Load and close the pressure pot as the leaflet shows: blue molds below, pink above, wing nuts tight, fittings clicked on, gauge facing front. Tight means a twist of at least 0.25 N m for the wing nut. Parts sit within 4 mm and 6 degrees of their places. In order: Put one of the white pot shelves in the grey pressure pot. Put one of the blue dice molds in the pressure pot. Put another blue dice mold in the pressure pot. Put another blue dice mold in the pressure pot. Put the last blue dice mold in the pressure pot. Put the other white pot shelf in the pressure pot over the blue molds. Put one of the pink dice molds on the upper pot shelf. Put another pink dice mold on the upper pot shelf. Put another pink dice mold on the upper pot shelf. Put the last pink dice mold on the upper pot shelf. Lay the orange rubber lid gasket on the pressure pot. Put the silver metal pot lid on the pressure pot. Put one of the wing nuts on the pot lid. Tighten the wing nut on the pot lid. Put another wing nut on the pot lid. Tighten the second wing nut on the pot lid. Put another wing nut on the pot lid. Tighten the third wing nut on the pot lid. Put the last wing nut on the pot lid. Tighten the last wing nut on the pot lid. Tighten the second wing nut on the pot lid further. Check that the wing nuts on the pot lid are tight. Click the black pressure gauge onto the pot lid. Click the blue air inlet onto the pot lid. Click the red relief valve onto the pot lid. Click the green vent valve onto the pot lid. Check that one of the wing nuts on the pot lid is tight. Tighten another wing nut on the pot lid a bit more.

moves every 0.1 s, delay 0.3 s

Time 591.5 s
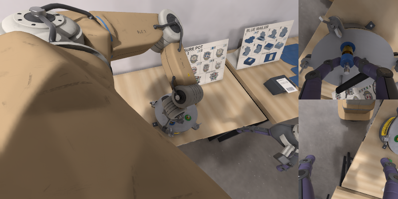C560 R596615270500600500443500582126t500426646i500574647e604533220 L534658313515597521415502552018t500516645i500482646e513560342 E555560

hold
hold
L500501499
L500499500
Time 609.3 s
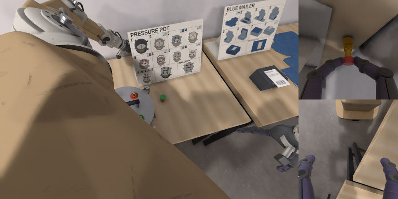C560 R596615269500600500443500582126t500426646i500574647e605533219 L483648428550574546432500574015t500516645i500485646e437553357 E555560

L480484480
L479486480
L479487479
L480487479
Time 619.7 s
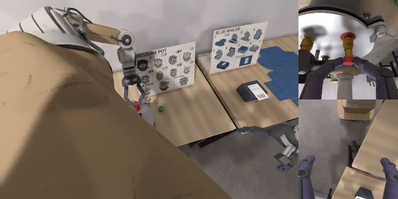C560 R596615269500600500443500582126t500426646i500574647e605533220 L487646329515574435597501524015t500516645i500485646e437563354 E555560

hold
hold
L499500499
L499498499
L500497499
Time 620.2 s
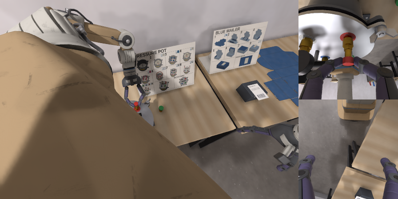C560 R596615270500600500443500582126t500426646i500574647e605533220 L487647329515574434597501524014t500516645i500485646e438563355 E555560

L500497499
hold
hold
Lt500488495i500519492
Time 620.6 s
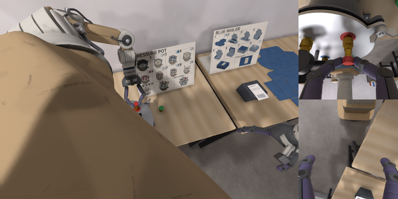C560 R596615270500600500443500582126t500426646i500574647e605533220 L487646329515574435597501524015t500516645i500485646e437563354 E555560

Lt500501500i500501500
Lt500502500i500498500
Lt500504500i500496500
Lt500510500i500489500
Lt500514501i500484500
L499498497t500510501i500488500
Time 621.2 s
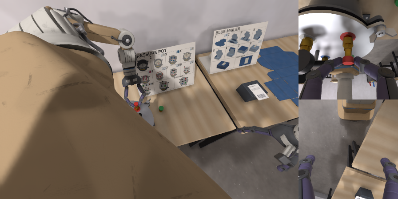C560 R596615270500600500443500582126t500426646i500574647e605533220 L487646329515574435597501524020t500518645i500482647e437563354 E555560

Li500494500
Li500499500
hold
hold
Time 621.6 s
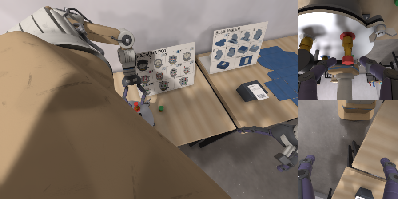C560 R596615269500600500443500582126t500426646i500574647e605533220 L487646329515574435597501524047t500531646i500468647e437562354 E555560

Lt500501500
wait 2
L499494501
L498489504
L500483509502501499500e501486506
L504481513504503498500e505485508
L516485515508509497500e515494509
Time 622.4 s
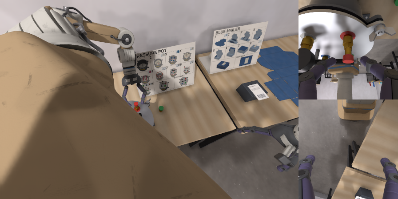C560 R596615269500600500443500582126t500426646i500574647e605533220 L487644330515574435597501524047t500532646i500468647e437561355 E555560

L530491515513515496500e528503510
L539497513516519495500e538506510
L542501512517521495500e546504510
L544504512517523496500e553501509
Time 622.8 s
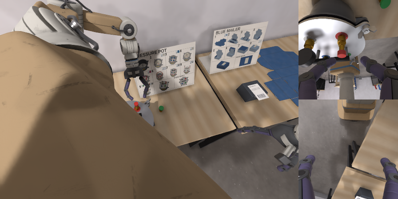C560 R596614269500600500443500582126t500426646i500574647e605533220 L494638337511581442599494511047t500532646i500468647e442557358 E555560

L544506513517523497500e557498507
L539513511516522499500e557496503
L536521508515521500500e558496497
L527530503511516501500e550501492
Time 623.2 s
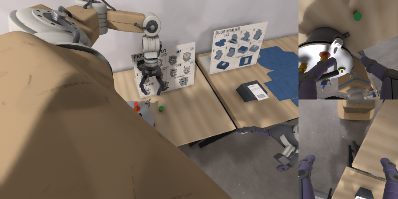C560 R596615269500600500443500582126t500426646i500574647e605533220 L512641343501592461597490477047t500532646i500468647e463558362 E555560

L519536498509511501500e541510488
L511538496507508500500
L507536495504505500500
L502532495502503500500
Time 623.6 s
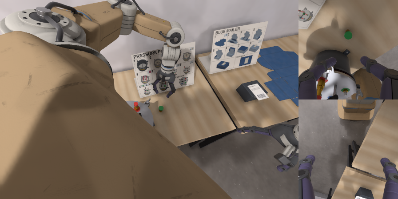C560 R596614269500600500443500582126t500426646i500574647e604533220 L523653346491597478588497452047t500532646i500468647e484558359 E555560

L500527495
L498525495
L497523495
L497521496
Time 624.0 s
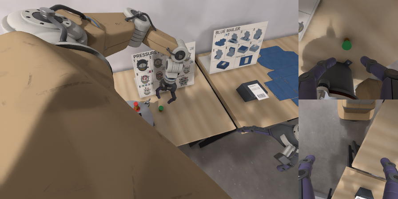C560 R596614270500600500443500582126t500426646i500574647e605533220 L526668345490598482585499447047t500532646i500468647e491566354 E555560

L497520497
L498516498
L499511497
L498505497501500500500
